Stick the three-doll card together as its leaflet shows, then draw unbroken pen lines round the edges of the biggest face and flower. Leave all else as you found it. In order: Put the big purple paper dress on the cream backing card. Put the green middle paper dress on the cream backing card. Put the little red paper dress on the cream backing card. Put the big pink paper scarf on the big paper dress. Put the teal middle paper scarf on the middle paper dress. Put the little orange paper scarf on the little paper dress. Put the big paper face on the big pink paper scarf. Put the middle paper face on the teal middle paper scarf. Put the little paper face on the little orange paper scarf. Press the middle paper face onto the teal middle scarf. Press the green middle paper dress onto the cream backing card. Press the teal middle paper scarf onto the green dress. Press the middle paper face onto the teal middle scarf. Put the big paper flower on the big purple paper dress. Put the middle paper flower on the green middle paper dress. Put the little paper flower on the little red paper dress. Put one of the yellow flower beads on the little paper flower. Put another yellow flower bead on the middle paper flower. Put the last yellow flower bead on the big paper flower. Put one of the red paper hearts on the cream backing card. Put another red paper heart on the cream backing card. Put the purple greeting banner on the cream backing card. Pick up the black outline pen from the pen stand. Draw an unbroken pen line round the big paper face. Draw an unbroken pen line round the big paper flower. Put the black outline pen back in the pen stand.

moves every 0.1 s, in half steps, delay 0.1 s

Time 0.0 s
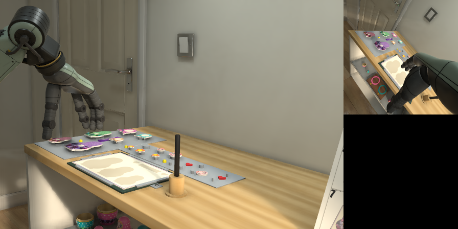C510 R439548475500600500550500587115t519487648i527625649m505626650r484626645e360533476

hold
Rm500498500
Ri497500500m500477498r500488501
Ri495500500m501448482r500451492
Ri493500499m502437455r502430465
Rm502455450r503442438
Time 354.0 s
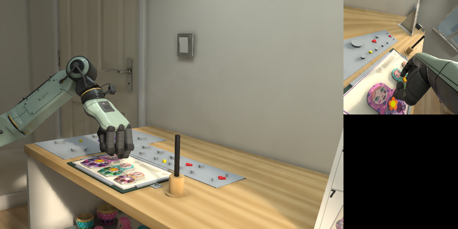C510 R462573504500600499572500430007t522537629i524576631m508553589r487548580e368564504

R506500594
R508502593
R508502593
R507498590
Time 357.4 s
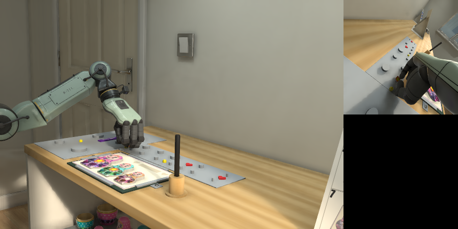C510 R466579546500600500572500430000t522542629i524568631m508553589r487549579e374556523

Rm500500496r500500496
Rm500500496r500500497
Rm500500496r500501497
R502498501m500500496r500501497
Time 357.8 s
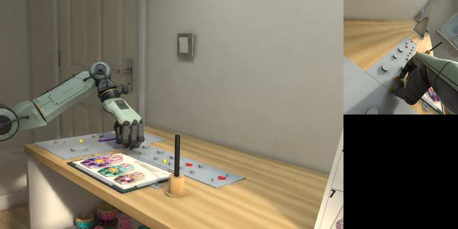C510 R466579546500600500572500430000t522541629i525567631m508553583r487549574e374556523

R502494501
R500490500
R498488499
R500488496
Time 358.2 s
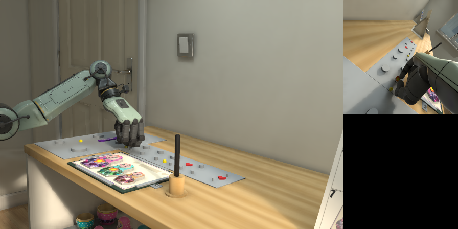C510 R466578546500600500572500430000t522541629i525567631m508553580r487550571e375556523

R500486491
R501488480
R502492468
R503496453
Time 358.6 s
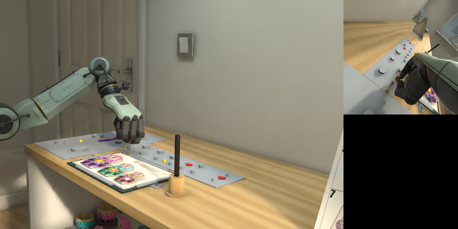C510 R467575543500600500572500430000t522541629i525567631m508553580r487550571e375556521

R504498442
R505500434
R507500426500502500500
R505500420
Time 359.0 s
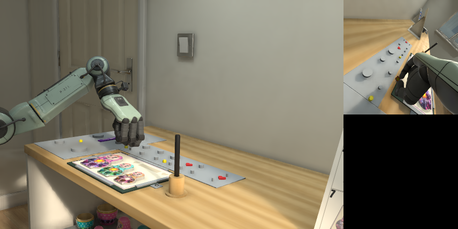C510 R468575529500600500572500430000t522541629i525567631m508553580r487550571e374559514

R504498418
R504498418
R507498417
R507498417498502499500
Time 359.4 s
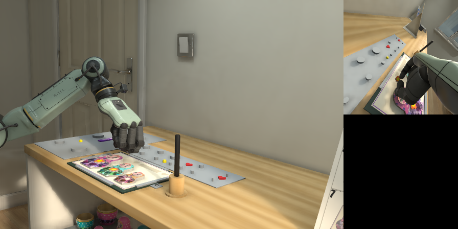C510 R469574511500600500571500430000t522541629i525567631m508553580r487550571e373561506

R506498419
R505496420
R505496420
R505500425
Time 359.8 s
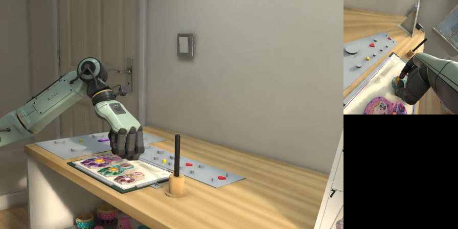C510 R470574493500600500571500429000t522541629i525567631m508553580r487550571e373562499

R506502432
R506502441
R505504449
R501506461
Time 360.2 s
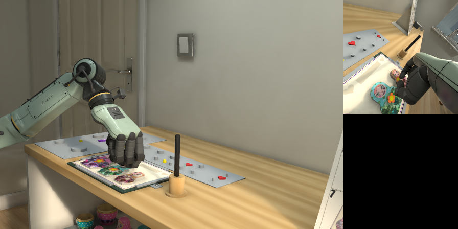C510 R471574478500600500571500429000t522541629i525567631m508553580r487550571e373562493

R501510474500502500500
R502510487
R500508496
R498508499
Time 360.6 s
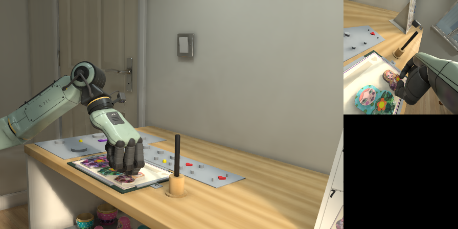C510 R472576473500600500570500429000t522541629i525567631m508553580r487550571e373562492

R499508502
R499506502
hold
hold
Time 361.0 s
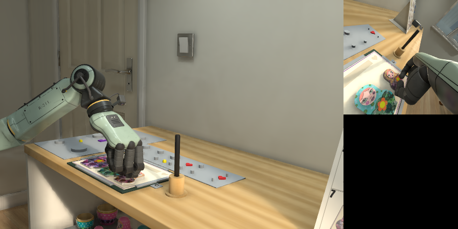C510 R472578473500600500570500429000t522541629i525567631m508553580r487550571e372563492

hold
R500500500498500499500
R500502500
R500504500497498501500
R501504498496496500500
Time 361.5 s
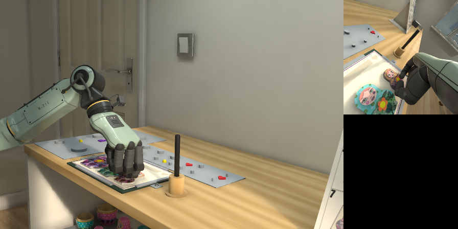C510 R472578473500600499570499429000t522541629i525567631m508553580r487550571e372563492

R502504496494496499500
hold
R500502500496498498500
R500502500
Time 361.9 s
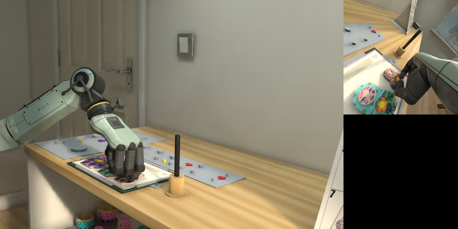C510 R472579472500600495572497431000t522541629i525567631m508553580r487550571e371563492

hold
hold
hold
R500500500500502500500
R500502500
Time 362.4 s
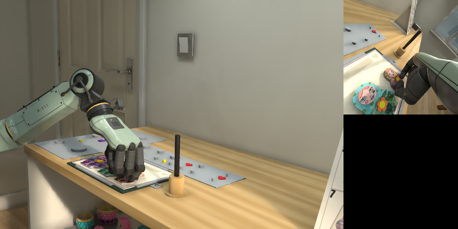C510 R472579472501600495572496431000t522541629i525567631m508553580r487550571e370563493

hold
hold
R499502502
hold
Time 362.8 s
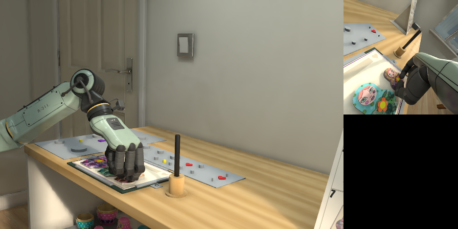C510 R472579473501600494572496430000t522541629i525567631m508553580r487550571e370563493

R500504500
hold
hold
R500506500
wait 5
R500504500t501503499i500497499
Rm500500501
Ri500498499r500500501
R501502498m500500502r500500502
R500500500m500500502
Rm500500502
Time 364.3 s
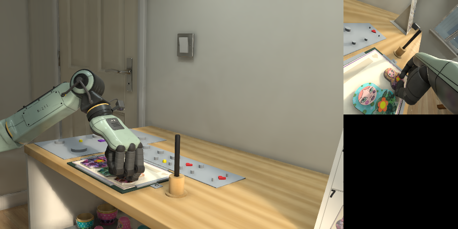C510 R472580472501600495572496431000t522541629i525567631m508553581r487550573e370563493

Rm500500502r500500501
hold
Rt500502499r500500501
Rm500500501
hold
hold
R500498500
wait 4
Rt500501500i500499500
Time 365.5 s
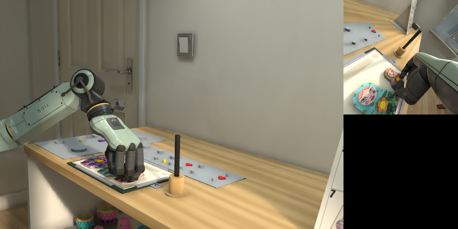C510 R472579472501600494572496431000t522541629i525568631m508552584r487550574e371563493

Rt500501500i500499500
Rt500499500i500501500
hold
Rt500498500i500502500
Rt500497500i499506500m500500502r500499502
Rt500498500i499505500m500500503r500499504
Rr500499504
Rm500500503r500500503
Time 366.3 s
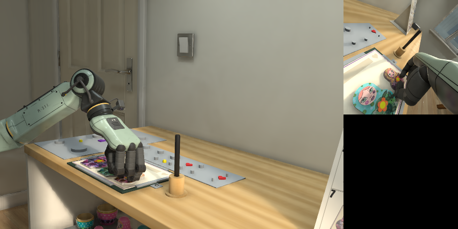C510 R472579472501600494572496431005t522538629i524573631m508552587r487548578e371563493

Rt500501500
Rt500501500m500500502
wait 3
R500496500
R500494500
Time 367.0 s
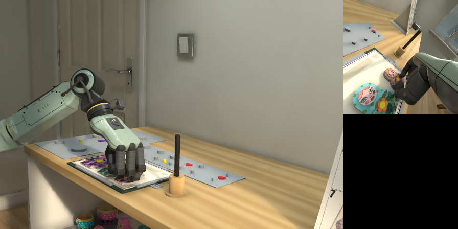C510 R472579472501600494572496431004t522539629i524574631m508552589r487549579e371563493

R500490500
R500486500
R500484500
R500484500
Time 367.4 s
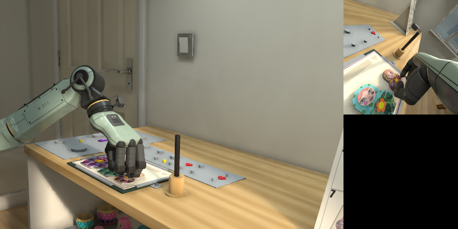C510 R472576472501600494572496431004t522539629i524574631m508552589r487549579e372563493

R504484506500498500500
R507488517499494502500
R513492528501488503500
R519496538502482501500
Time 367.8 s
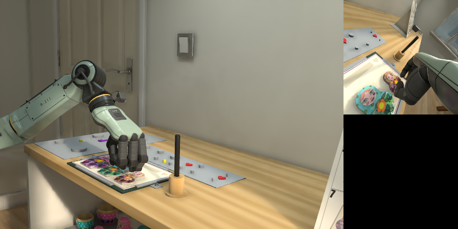C510 R474574476500600495575496434004t522539629i524574631m508552589r487549579e374561493

R525500545502478501500
R527502551502478501500
R528502553502476501500
R528500552503476499500
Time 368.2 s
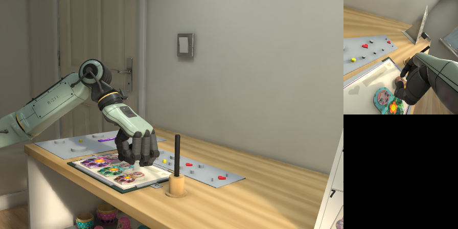C510 R480574487500600495586498448004t522539629i524574631m508552589r487549579e377560496

R528500551503476499500
R526500552503476499500
R525500554502476501500
R528498553502476501500
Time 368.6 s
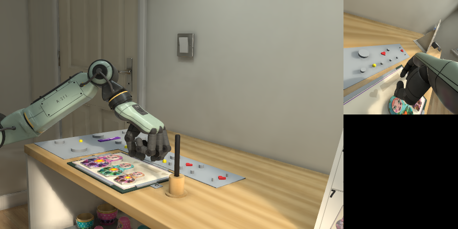C510 R486574498500600497594499465004t522539629i524574631m508552589r487549579e380557498

R528498551503476499500
R528498551504476500500
R527500551504476500500
R526500548503478499500
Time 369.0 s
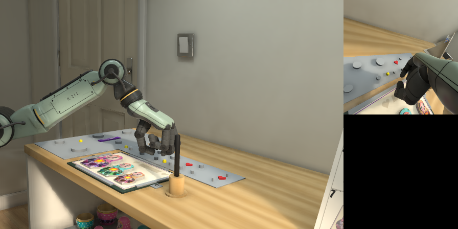C510 R492574510500600498599500483004t522539629i524574631m508552589r487549579e385554501

R521506539501482498500
R516516528500488500500
R508520515502492501500
R503518504
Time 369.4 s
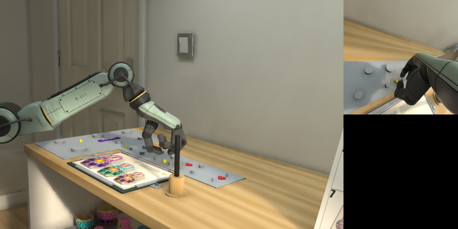C510 R496577517499600499600501493004t522539629i524574631m508552589r487549579e387552502

R499514497
hold
hold
hold
R500502500
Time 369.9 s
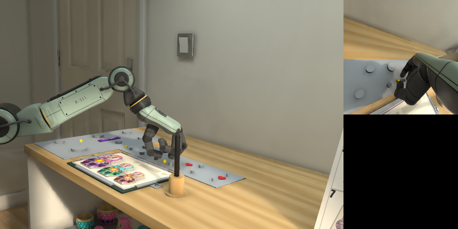C510 R496579516499600499600500494004t522539629i524574631m508552589r487549579e387552502

R500504500
R500506500
R500506500
R497508501
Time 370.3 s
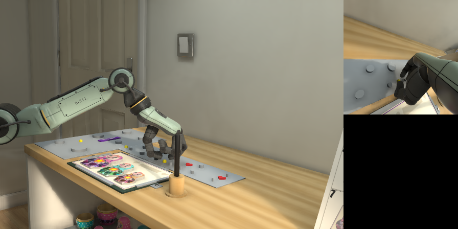C510 R496580516500600499600500494004t522539629i524574631m508552589r487549579e386553502

R497508501
R500506500
R500504500
R500502500
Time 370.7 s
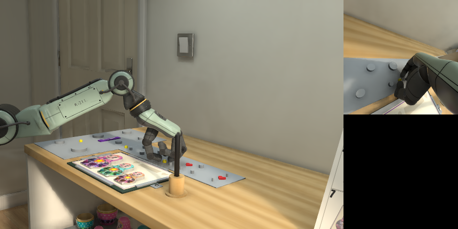C510 R496581516499600499600500494004t522539629i524574631m508552589r487549579e386553502

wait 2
Rt500503500i501496500
Rt500505500i501495500
Ri501495500
Rt500503500i500495500
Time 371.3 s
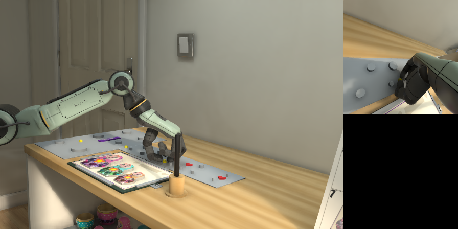C510 R496581516500600499600500494000t522543629i525570631m508552589r487549579e386553502

Rt500503500i500495500
Rt500500499i500498499
Rt501502497i501497497m500500497r500500497
Rm500500496
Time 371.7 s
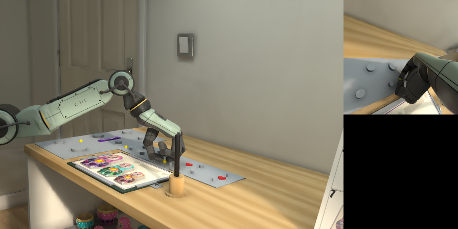C510 R496581516500600499600500494000t522543629i524568631m508552589r487549579e386553502

Rt501504498i501495498r500500496
Rt500504499m500500496r500500497
Rm500500496r500500497
Rm500500496r500500497
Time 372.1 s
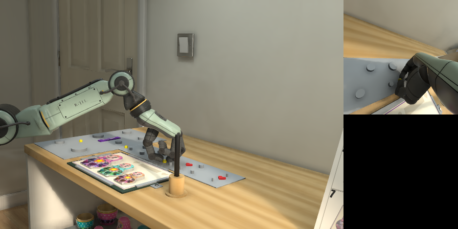C510 R496581516500600499600500494000t522543629i525568631m508552583r487549574e386553502

Rm500500496r500501497
R499498502
R499496502m500501497r500501498
R498490499
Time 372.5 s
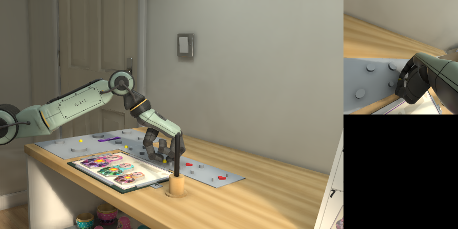C510 R496581516499600499600501494000t522543629i525568631m508553579r487550571e386553502

R498486499r500501498
R500484500t500503498i500497498m500500501r500501500
R500478500t500503499m500500502r500500501
R495474491m500499503r500499502
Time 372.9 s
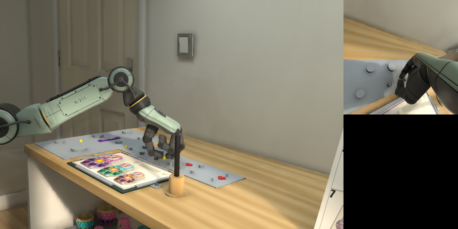C510 R496577516500600499600500494000t522543629i524568631m508553579r487551570e387552502

R490478475r500499502
R482488460m500500502
R474494448
R469498436
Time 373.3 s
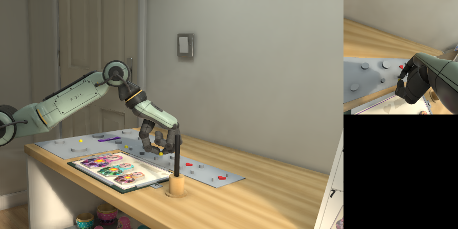C510 R492574508500600499600500493000t522543629i524567631m508553581r487550572e385554498

R463498429
R461498425
R461498424t501504498r500500501
R461500425
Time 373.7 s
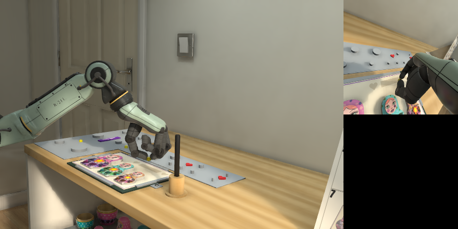C510 R483574492500600499600500494000t522543629i524567631m508553582r487550572e378559491

R464500432i501496498m500500499r500500499
R469500440t501505498m500500498r500501498
R473500449t501504498
R479504461t500504498i500497499
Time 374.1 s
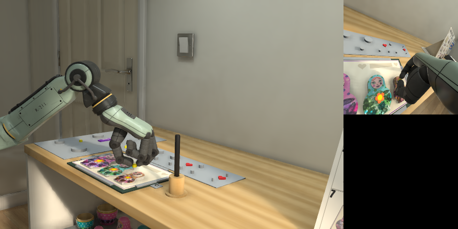C510 R476574478500600499600500494000t522543629i525568631m508553580r487551571e373562485

R484508472t500503498
R490512484m500500501r500499501
R495512493m500500502
R498510499r500499502
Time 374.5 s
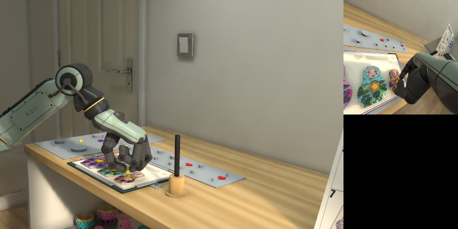C510 R474576474500600499600500494000t522543629i524568631m508553581r487550572e371563484

R502508501
hold
hold
R499500502
hold
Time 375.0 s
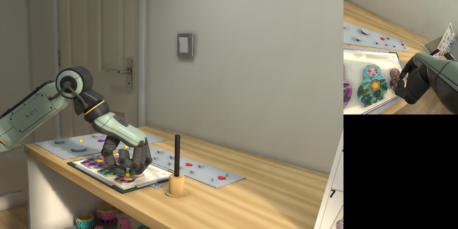C510 R474577474500600499600500494000t522543629i524568631m508553581r487549573e370563484

R500500500
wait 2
R500502500
hold
R500502500
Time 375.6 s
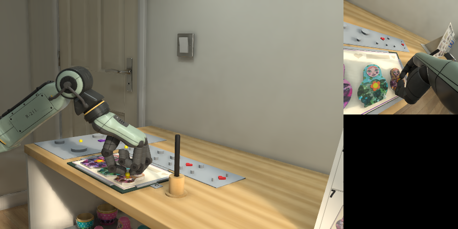C510 R474577474500600499600500494000t522543629i524568631m508553581r487549573e370563484

R501502498
R501504498
hold
hold
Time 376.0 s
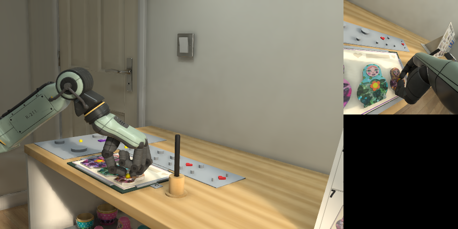C510 R474578474499600499600500494000t522543629i524568631m508553581r487549573e370563484

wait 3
R500502500
hold
R500502500
hold
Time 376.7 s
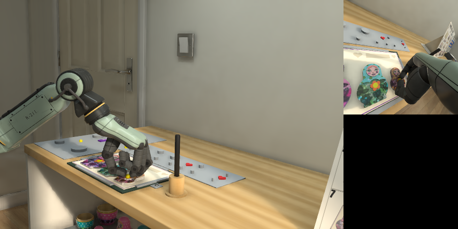C510 R474578474500600499600500494000t522543629i524568631m508553581r487549573e370563484

R500502500
R500504500
hold
R500504500
R500506500i501497498
Ri501496498r500500499
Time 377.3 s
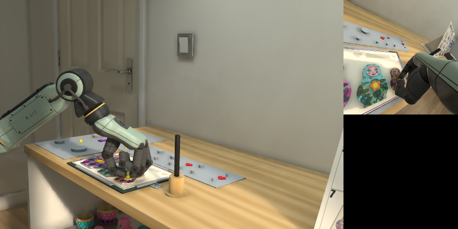C510 R474578474500600499600500494000t522543629i525567631m508553581r487549573e370563484

Rm500500499r500501498
Rt501504498m500500498
Rm500500497r500501498
hold
Rt500504499
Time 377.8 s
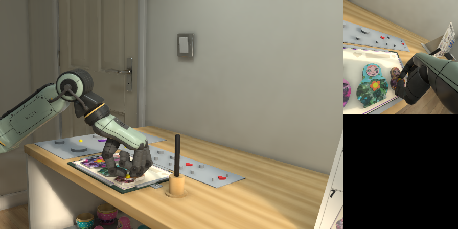C510 R474578474500600499600500494000t522543629i525567630m508553579r487551570e370563484

hold
hold
R500502500
Ri500497499m500500501
Rt500503499m500500502r500499501
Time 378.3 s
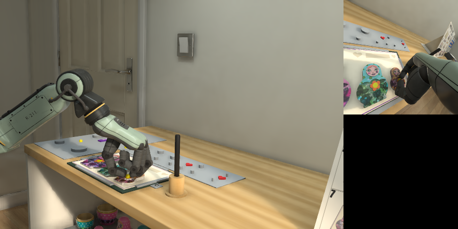C510 R474578474500600499600500494000t522543629i525567631m508553580r487550571e370563484

R500500500r500499502
R500498500m500500502
Ri501498499m500500502r500500502
Rt501502499m500500503r500500502
Ri500498499
R499498502
Rm500500501r500499501
hold
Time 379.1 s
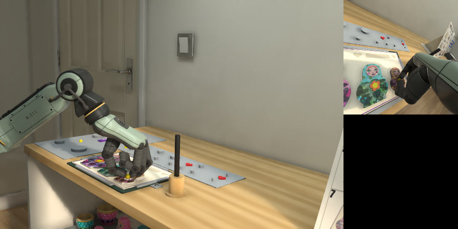C510 R474578474500600499600500494000t522543629i525567631m508553584r487549574e370563484

hold
R500498500
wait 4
R500500500t500501500i500499500
R500502500t499500500i500500501
Rt500499500i500501500
hold
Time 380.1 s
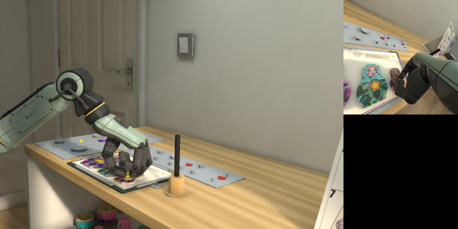C510 R474578474500600499600500494000t522542629i525568631m508553584r487549574e370563484

R502500501t501498500i500502500
R502496501t500496500i499506500m500500502r500500502
R500492500m500500503r500500504
R500490500t500499499r500500504
R500488500m500500503r500500503
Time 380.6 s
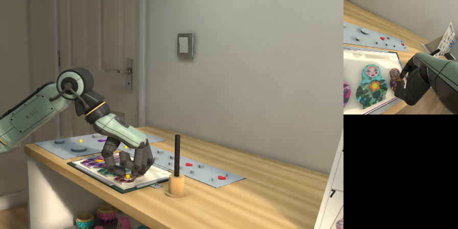C510 R474577474500600499600500494005t522538629i524573631m508553586r487549577e371563484

R498486499
R498486499m500500502
R498486504
R498488519
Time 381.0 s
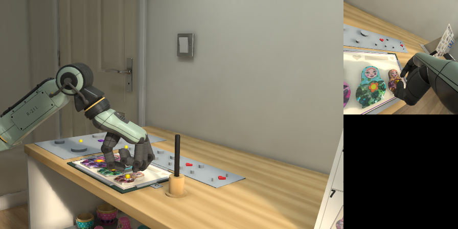C510 R474574474500600499600500494005t522539628i524574631m508552589r487549579e372562484

R496490536
R493494552
R489498564
R488500576
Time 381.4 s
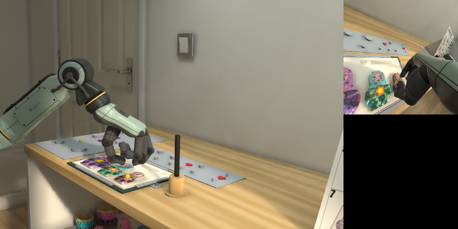C510 R473572483500600499600500494005t522539628i524574631m508553589r487549579e371563488

R488500585
R489500588
R491500587
R490500584
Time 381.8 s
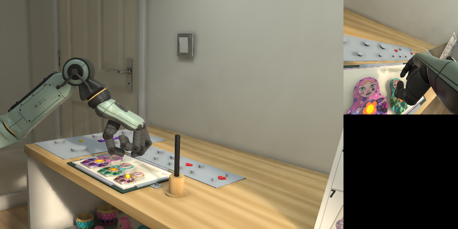C510 R471572502500600499600500493005t522539628i524574631m508553589r487549579e370564496

R489500583
R488502585
R487502587
R488500585
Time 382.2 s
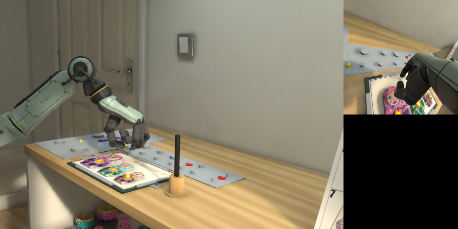C510 R468573521500600499600500493005t522539628i524574631m508553589r487549579e369564504

R490500586
R487500587
R485500586
R489502579
